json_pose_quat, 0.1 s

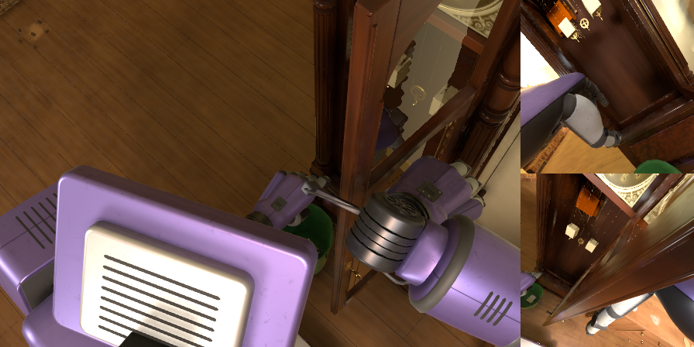R 557 -76 1215, 0 0 -100, 100 0 0, 168, tips 26 -18 216, 37 182 218, 7 183 219, -22 184 213, -49 181 180. L 653 255 593, 55 1 -83, -83 -3 -55, 60, tips 27 -22 218, 26 -141 220, 11 -76 130, -17 -70 116, -37 -68 104. Camera 161 -207 2264, 24 35 -91, 70 -71 -10
{"right": {"position": [0.557, -0.076, 1.215], "rotation": [0.000, 0.707, 0.707, -0.001], "gripper": 0.168, "thumb": [0.026, -0.018, 0.216], "index": [0.037, 0.182, 0.218], "middle": [0.007, 0.183, 0.219], "ring": [-0.022, 0.184, 0.213], "little": [-0.049, 0.181, 0.180]}, "left": {"position": [0.653, 0.255, 0.593], "rotation": [0.206, -0.687, 0.667, -0.203], "gripper": 0.060, "thumb": [0.027, -0.022, 0.218], "index": [0.026, -0.141, 0.220], "middle": [0.011, -0.076, 0.130], "ring": [-0.017, -0.070, 0.116], "little": [-0.037, -0.068, 0.104]}}

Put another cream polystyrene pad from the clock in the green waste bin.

{"right": {"rotation": [0.001, 0.707, 0.707, 0.000]}, "left": {"position": [0.670, 0.250, 0.644], "rotation": [0.253, -0.681, 0.645, -0.237], "middle": [0.011, -0.076, 0.129], "ring": [-0.018, -0.071, 0.115], "little": [-0.037, -0.068, 0.103]}}
